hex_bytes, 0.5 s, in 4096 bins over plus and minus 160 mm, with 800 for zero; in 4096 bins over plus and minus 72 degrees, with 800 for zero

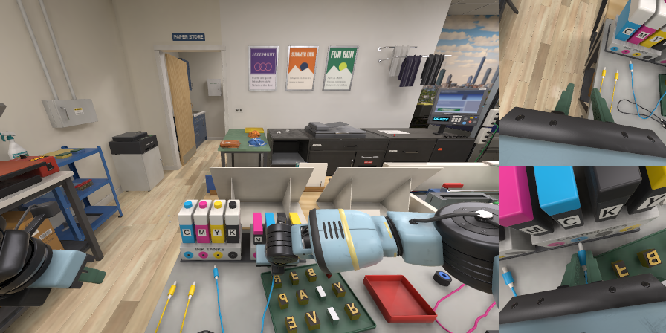R 72 497 408, 0 88 47, 100 0 1, 13. L -320 335 243, 0 87 50, 100 1 0, 33. Base. Head 0 22. Camera 539, 0 38 93, 100 0 0

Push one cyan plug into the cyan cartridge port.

8487F4832800800800FF1800800800800800800B35800800800800800
